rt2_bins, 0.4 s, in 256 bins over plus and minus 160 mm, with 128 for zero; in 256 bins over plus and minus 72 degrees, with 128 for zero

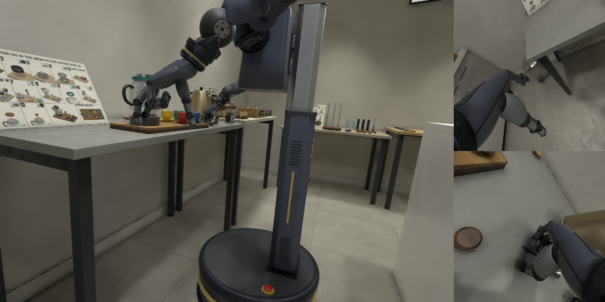R 416 -351 797, 1 -19 -98, 100 3 0, 6, tips 18 32 106, 18 61 107, 7 43 74, -10 40 66, -22 39 60. L 144 539 882, 1 0 -100, -97 -26 0, 96, tips 15 12 123, 24 -106 124, 7 -106 126, -10 -40 66, -21 -39 60. Base. Camera -167 1022 931, 32 -93 -19, -94 -33 7

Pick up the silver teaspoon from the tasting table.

0 128 128 128 128 128 128 254 128 131 128 129 124 129 128 128 128 128 128 128 128 128 128 128 128 128 128 128 128 0 128 128 128 128 128 128 128 128 128 128 128 128 128 128 128 128 128 128
